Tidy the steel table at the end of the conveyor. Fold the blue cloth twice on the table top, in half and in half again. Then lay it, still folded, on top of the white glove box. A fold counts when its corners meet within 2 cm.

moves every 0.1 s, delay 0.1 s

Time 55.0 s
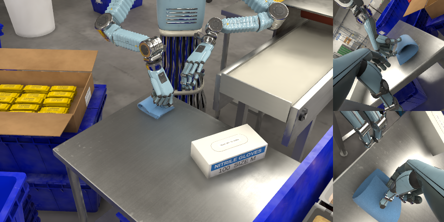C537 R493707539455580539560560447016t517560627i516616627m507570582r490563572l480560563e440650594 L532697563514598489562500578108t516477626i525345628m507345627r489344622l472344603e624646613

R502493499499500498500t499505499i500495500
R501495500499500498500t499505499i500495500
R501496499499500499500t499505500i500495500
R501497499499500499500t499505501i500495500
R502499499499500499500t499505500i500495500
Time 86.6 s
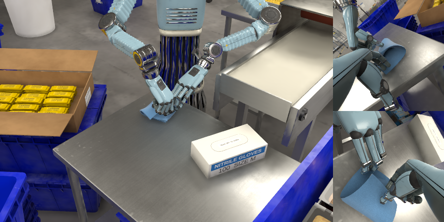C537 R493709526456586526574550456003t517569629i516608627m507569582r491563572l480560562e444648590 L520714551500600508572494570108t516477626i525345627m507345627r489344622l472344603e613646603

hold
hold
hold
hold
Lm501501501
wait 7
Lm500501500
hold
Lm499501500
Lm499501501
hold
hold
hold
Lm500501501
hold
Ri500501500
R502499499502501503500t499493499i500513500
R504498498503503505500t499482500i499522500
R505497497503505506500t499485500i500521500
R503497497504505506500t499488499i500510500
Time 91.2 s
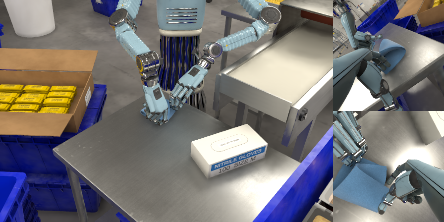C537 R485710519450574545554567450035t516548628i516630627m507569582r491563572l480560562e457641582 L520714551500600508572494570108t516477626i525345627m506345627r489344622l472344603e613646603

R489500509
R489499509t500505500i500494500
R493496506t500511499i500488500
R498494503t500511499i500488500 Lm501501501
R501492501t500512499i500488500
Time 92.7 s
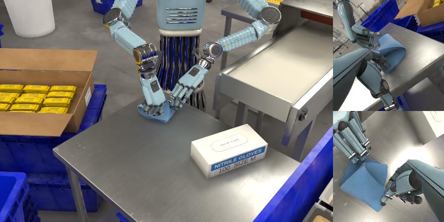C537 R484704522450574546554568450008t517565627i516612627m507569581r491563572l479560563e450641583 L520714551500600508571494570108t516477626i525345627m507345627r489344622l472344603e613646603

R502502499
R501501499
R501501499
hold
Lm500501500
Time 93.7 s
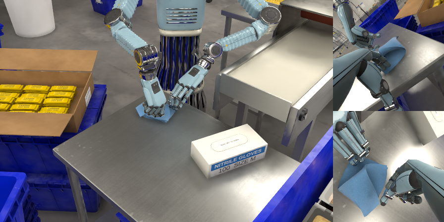C537 R485705522451574547553568449009t517565627i516612627m507569581r491563572l480560563e452641583 L520714551500600508572494570108t516477626i525345627m506345627r489344622l472344603e613646603

R503499502501516502500t499498500
R502501504502516502500
R501503505502516501500
R500505506502516501500
R498506508501514501500
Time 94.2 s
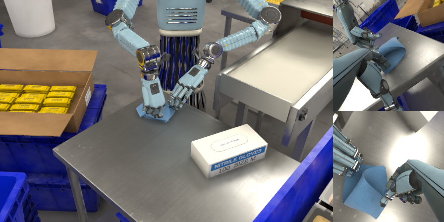C537 R487705524466571562534571438012t517563627i516615627m507569581r491563572l480560563e453642583 L520714551500600508571494570108t516477626i525345627m507345627r489344622l472344603e613646603

R497505509500512500500 Lm500501501
R496503512500509500500
R495502514 Lm499502502
R495501514500501500500e485503508
R495500513e486502507
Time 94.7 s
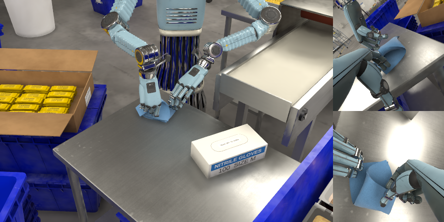C537 R485707531476571567523571433012t517563627i516615627m507569581r491563572l480560563e448646587 L520714551500600508572494570108t516477626i525345627m506345628r489344622l472344603e613646603

R495500511e489502506 Lm500501501
R495501508
R494500504
R493499500 Lm500501500
R493499498
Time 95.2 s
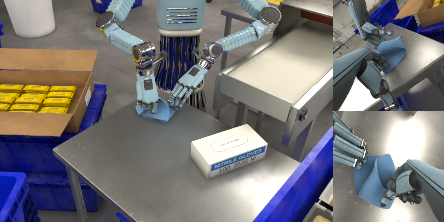C537 R482707535477571567523571433012t517563627i516615627m507569581r491563572l480560563e442647591 L520714551500600508572494570108t516477626i525345627m506345628r489344622l472344603e613646603

R494499497
R496498498
hold
hold
hold
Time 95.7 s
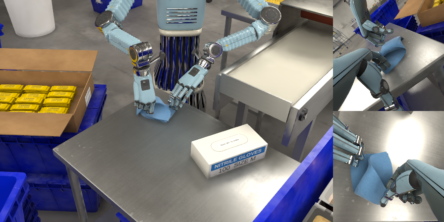C537 R480707534477570567523571433012t517563627i516615627m507569581r491563572l480560563e441646591 L520714551500600508572494570108t516477626i525345627m506345627r489344622l472344603e613646603

hold
hold
Lm501501501
R501501498500501500500
R503503495499503500500
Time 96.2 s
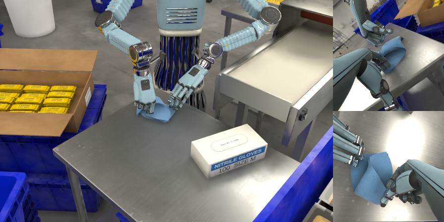C537 R480707534477570567523571433012t517563627i516615627m507569581r491563572l480560563e441646591 L520714551500600508572494570108t516477626i525345627m507345627r489344622l472344603e613646603

R504504495497505499500
R505505499496506499500
R503504504496506499500
R501502508497505499500 Lm499501500
R499501510498504499500
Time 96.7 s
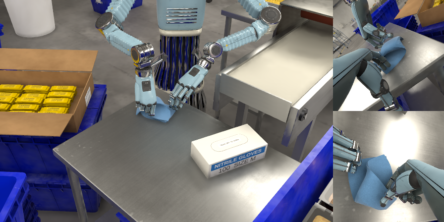C537 R483709533484574565517567428012t517563627i516615627m507569581r491563572l480560563e441649592 L520714551500600508571494570108t516477626i525345627m507345627r489344622l472344603e613646603

R498501511
R498500510 Lm500501501
R498500510
R498499509
R497499507
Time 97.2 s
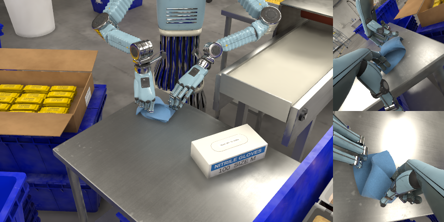C537 R482709539486575564515566426012t517563627i516615627m507569581r491563572l480560563e436651597 L520714551500600508572494570108t516477626i525345627m506345627r489344622l472344603e613646603

R498499504
hold
R500500501
hold
Lm500501501
hold
R500499499t499505499i500495500
R500498498
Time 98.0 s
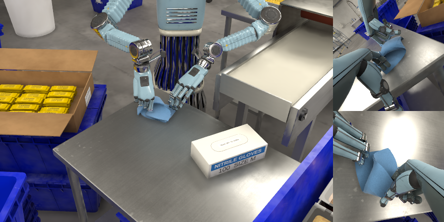C537 R481709541486575565515566426012t517563627i516615627m507569581r491563572l480560563e434651598 L520714551500600508572494570108t516477626i525345627m506345627r489344622l472344603e613646603

R501497496i500495500
R501497496t499505502i500495500
R500497496t500505500i500495500
R500498495t499506499i500495500
R500499496i500495500
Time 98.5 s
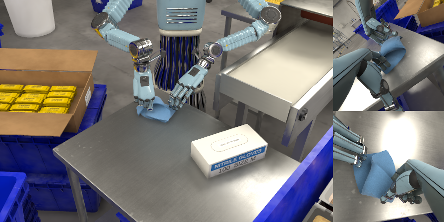C537 R481708538486575565515566427001t517570628i516607627m507569582r491563572l480560563e435650597 L520714551500600508572494570108t516477626i525345627m506345627r489344622l472344603e613646603

R501500497i500495500
R501500497i500495500
Ri501495500
R500500498i501495500
R500501498t499501501i500497499
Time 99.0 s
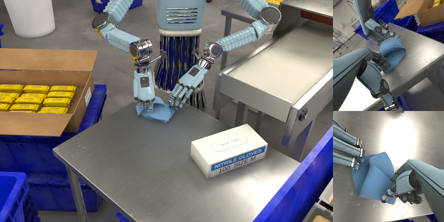C537 R481708537486575565515566427000t517572627i517603628m507569582r491563572l480560563e437650595 L520714551500600508572494570108t516477626i525345627m506345627r489344622l472344603e613646603

Rt499507499i501490497m500500496r499500497l500500497
R500501500t500512496i502484495m501499496r500499496l501500496
R502499497500496500500t500514493i504479494m501499496
R504497491500489500500t500515493m501499496r500500496l501500496
R506496488500483500500m501499496r499500496
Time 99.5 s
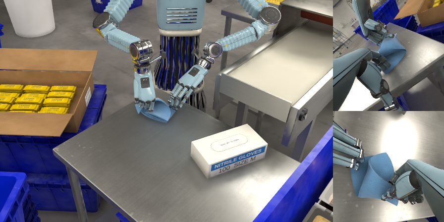C537 R482707535483575564519566427000t519577626i519598627m507565581r491562568l480560559e437649595 L520714551501600508571494570108t516477626i525345627m506345627r489344622l472344603e613646603

R508498488500482500500r499500496l501500497
R509499489499482500500m501499496r500500496l500500497
R510499490499481499500r500500496l500500497
R511499490499481499500r500500496l500500497
R512500491499482499500m501499496r499501497l500501497
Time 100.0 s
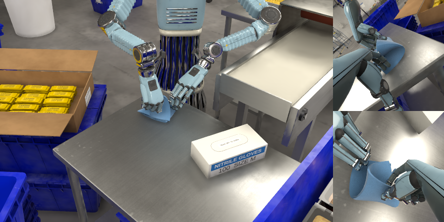C537 R486707528462575554544566438000t519577626i521595626m507564581r491562562l479561554e444646588 L520714551500600508572494570108t516477626i525345627m506345627r489344622l472344603e613646603

R513501492499482500500 Lm501501501
R514502493499482500500r499502499l500501498
R514502494500482500500m501499495r500502499
R514503495500483499500r500502499l501501499
R511503497499488499500r500502499 Lm500502501
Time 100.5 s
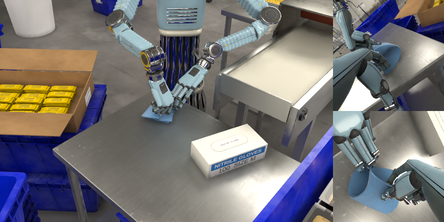C537 R492708523447576537562565457000t520577626i521595626m507564581r491563559l478562551e453643584 L520714551500600508571494570108t516477626i525345627m507344627r489344622l472344603e613646603

R505501499499495500500
Rr499501499 Lm499502501
R500500500500500500500
R500500500
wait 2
L502499501e501495496
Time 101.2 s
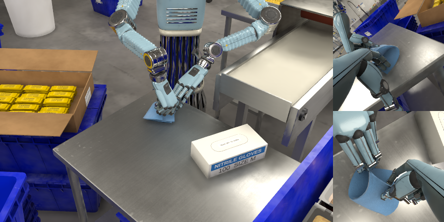C537 R494708523444576533566565462000t520577626i521595626m507563581r490565558l478563550e456642583 L520714551500600508572494570108t516477626i525345627m506344627r489344622l472344603e613646603

L503496502
L505496503
L508496504
L511499505m500499499
R501500501 L512502505
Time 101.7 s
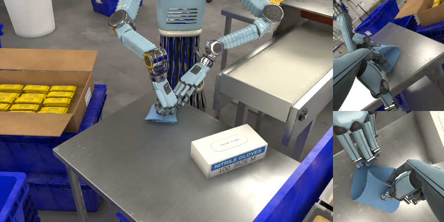C537 R494708523444576533566565462000t520577626i521595626m507563581r490565558l478563550e456643582 L522713552501600508571493570108t516477626i525345627m506346628r489344622l472344603e616644603

R504500504500498500500 L510504503
R508500507500496500500 L506506503
R509500508500495500500 L503506502
R510500509501495500500 L501504501
R509500508501495500500 L500502500
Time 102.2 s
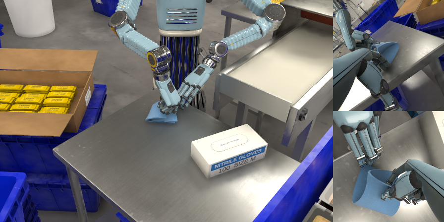C537 R498708525442576529568565466000t520577626i521595626m507563580r490565558l478563550e456644583 L526715554501600508571493570108t516477626i525345627m506345627r489344622l472344603e619644606

R509500508500495500500
R508501508500496500500
R507501506501497500500
R504500503501498500500
hold
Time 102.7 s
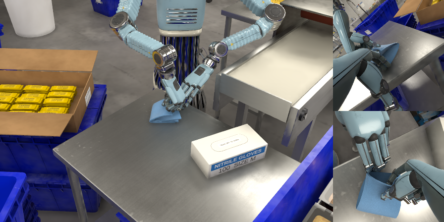C537 R502708529440576525570565471000t520577626i521595626m507563580r490565557l478563550e457645583 L526715554501600508571494570108t516477626i525345627m506345627r489344622l472344603e618644606

hold
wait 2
L498496504499495497500
L497491507497490495500
L497492505496489495500
L498495502496490496500
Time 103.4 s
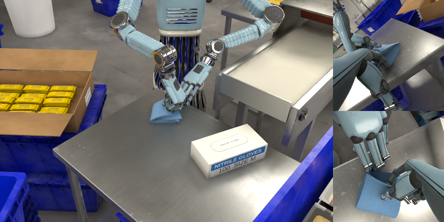C537 R502708529440576525570565472000t520577626i521595626m507563580r490565557l478563550e457645583 L526713555504600506566493575108t516477626i525345627m506345627r489344622l472344603e618648608

L498497500497491496500
L498498500498491496500
L496500499498489496500
L494502497497487496500
L495505497498490497500
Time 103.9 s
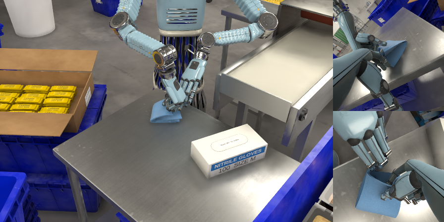C537 R502708529440576525570565472000t520577626i521595626m507563580r490565557l478563550e457645583 L525712555510599502549493587108t516477626i525345627m506345627r489344622l472344603e612656609

R500500501 L496506499500494499500
R502501501499499500500 L498506500
R505502502499497500500 L500504501
R507502503500495500500 L500503501
R508502503500494500500
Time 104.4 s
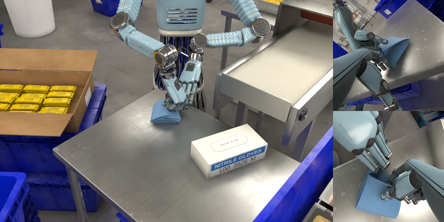C537 R503709529440576523571565473000t520577626i521595626m507563580r490565557l478563550e457645583 L523714554512599502539493592108t516477626i525345627m506345627r489344622l472344603e606661610

R507501503500495500500
R506501502501496500500
R504501502501497500500
hold
hold
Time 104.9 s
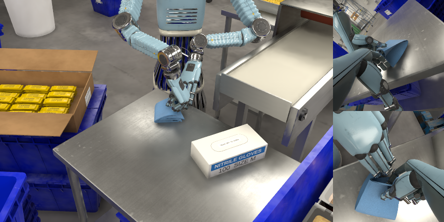C537 R506710530438576519573565479000t520577626i521595626m507563580r490565557l478563550e460645583 L523715554512599502539494592108t516477626i525345627m506345627r489344622l472344603e606661610

hold
L502498501
L504494503i501501501
L505491508e507493500
L506489512e509493502
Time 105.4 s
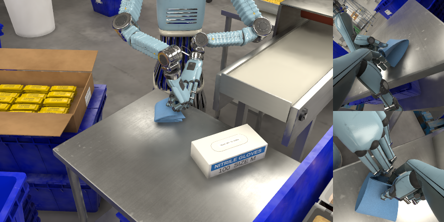C537 R506710530438576519573565479000t520577626i521595626m507563580r490565557l478563550e460645583 L525713555512599502539493592108t516477626i525345628m506345627r489344622l472344603e607661610

L508486516500503500500e514491504
R500499500 L510483518500506500500i500499499
R501497500499499500500 L509482517500508500500
R502496501t498514495m501499497 L507483515501508500500
R501498501500499500500t497509497i499490498m501500498r500500502l501500502 L506485511501508499500
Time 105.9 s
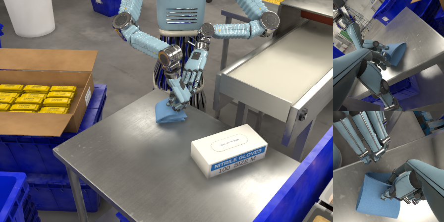C537 R507709530438576517573565479000t520577626i521595626m507563580r490565557l478563550e460645583 L529705564512599500548494588108t516477626i525345627m506345627r489344622l472344603e616655612

R500498501t496502498i497500500m501502500r500499509l502498506 L505488507500507500500
R501496504500500498500t496494501i496517501m500504501r500499508l502497509 L503493503500504500500
R502493507499500496500t497491502i498511501m500505502r500499510l501499508
R504494505499500494500t496482502i498520501
R507496502498500493500t498494500i499504500m501502500l501500502
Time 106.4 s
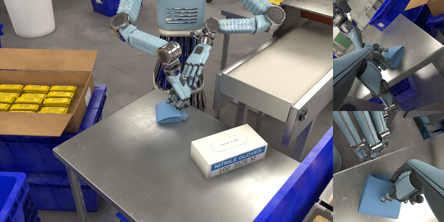C537 R508707532441579516576562480001t517570628i517608627m506568582r490563569l479560560e457646584 L531700566513599500555493583108t516477626i525345627m506345627r489344622l472344603e621649613

R509497501498500493500t499492500i499510500r500500502l501500502
R510496500498500492500t500501499i500500499m500500499 L500500501
R509494500498500489500t500488499i500509500
R508491500497500487500t501504498i500501500m500499499
R507487499496499487500t500493499i500509500
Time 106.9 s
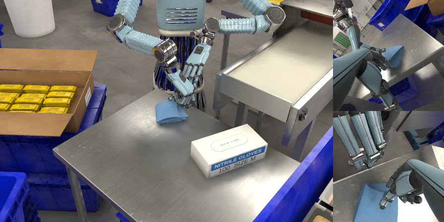C537 R514705532455588513585547477022t516556628i516620627m507570582r491563572l480561563e453649587 L531700566513599500555493584108t516477626i525345627m506345627r489344622l472344603e621649613

R505486498497498487500t500495500i500507500
R501488497497498487500e486503507
R499490497497498488500
R498494498498499492500
hold
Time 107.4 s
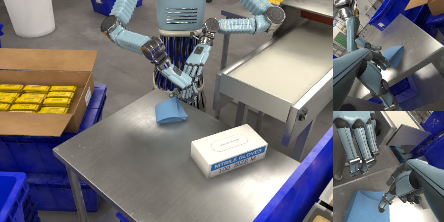C537 R516699530477597505595524478030t517551628i516627627m507569582r491563572l480561563e446651591 L531700566513599500555493584108t516477626i525345627m506345627r489344622l472344603e621650613

hold
R500500501
R497500500t499499500i500501500
R485501497500500498500
R473502494500501496500
R466503493499501495500
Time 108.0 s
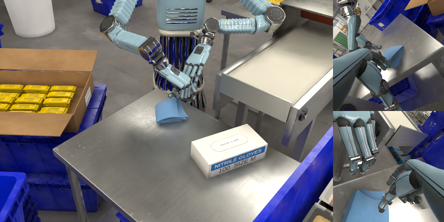C537 R514699530479598505595522478031t516551628i516628627m507569582r491563572l480561563e444652592 L531700566513599500555493584108t516477626i525345627m506345627r489344622l472344603e621649613

R466503492499501495500 L500500498500499500500
R467504492499501495500 L503501489500495501500
R466505492499501496500 L505502479501490502500
R467506492499501497500 L505504475501488502500
R468507492499501498500 L504505474501488502500e489504492
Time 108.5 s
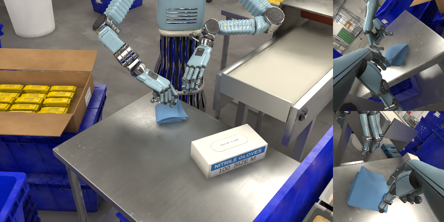C537 R495701525489599503596512476031t516551628i516628627m507569582r491563572l480561563e436653598 L532701562511599502548493588108t516477626i525345627m506345627r489344622l472344603e619651612

R470509494499501498500 L503507474500491501500
R472511495499501497500 L502508476500493500500
R477515497500502498500 L502509478499494500500
R483518498500502499500 L502510481499495500500
R491518499 L502512485499496500500
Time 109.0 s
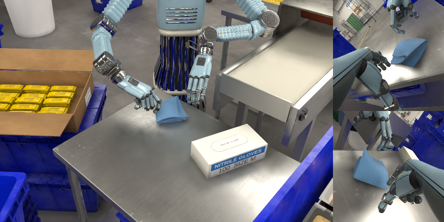C537 R479707522494600502596506473031t516551628i516628627m507569582r491563572l480561563e434653600 L533705548509599505532493594108t516477626i525345627m506345627r489344622l472344603e613653608

R497517500 L501512487499497500500
R500515500 L499513491
R502512501 L499512494500499500500
R504506501 L498511497
R504502501 L498509498
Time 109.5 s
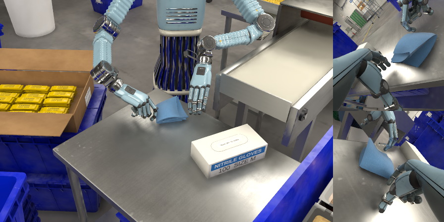C537 R477716522494600502596506473031t516551628i516628627m507569582r491563572l480561563e437655599 L533712541509599505528493596108t516477626i525345627m506345627r489344622l472344603e609656607

L496506499
L493502499
L491501499
L491500499
Ri501501500 L492499499e494499494
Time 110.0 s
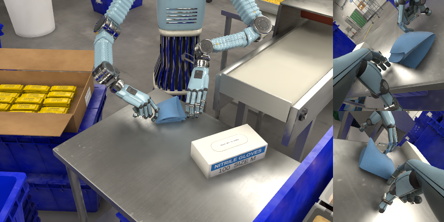C537 R478716522494600502596506473031t516551628i516627627m507569582r491563572l480561563e437655599 L530715540509599505528493596108t516477626i525345627m506345627r489344622l472344603e606659607

L493499498
L494500498
Ri500502501 L494500499
R500501501500500500500
hold
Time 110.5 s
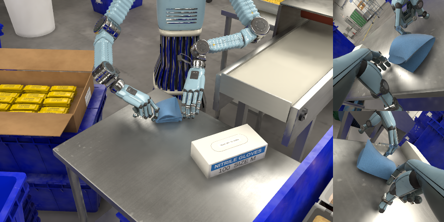C537 R478716522494600502596506472031t516551628i517628627m507569582r491563572l480561563e437655599 L526715540509599505527493596108t516477626i525345627m506345627r489344622l472344603e603659605

hold
hold
R498493500
R497485501
R499480501i500500499
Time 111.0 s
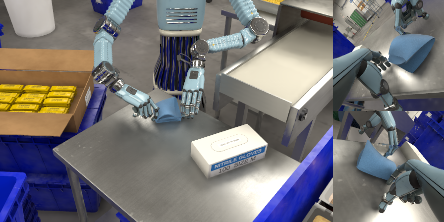C537 R478715522495600502596506472032t516551628i517629628m507569582r491563572l480561563e436655600 L526715540509599505528493596108t516477626i525345627m506345627r489344622l472344603e602659605

R502480501i500499499
R508481501
R513485503
R517492504
R519498504
